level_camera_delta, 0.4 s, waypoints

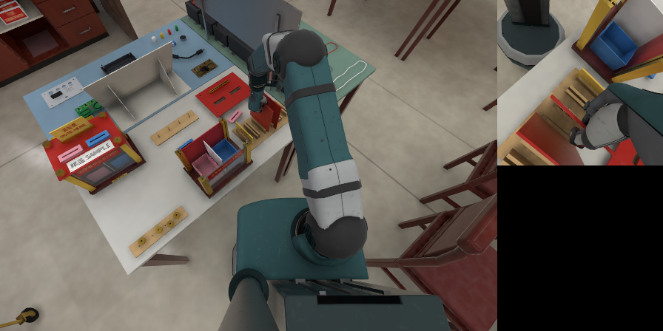R 69 766 627, 45 80 40, -60 60 -53, 0, tips 15 45 121, 21 40 67, 6 42 64. Base. Head 0 66. Camera 1717, 0 91 41, 100 0 0

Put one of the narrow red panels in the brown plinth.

R500415500501500500501t501516494i499499500m500497500 B500500500
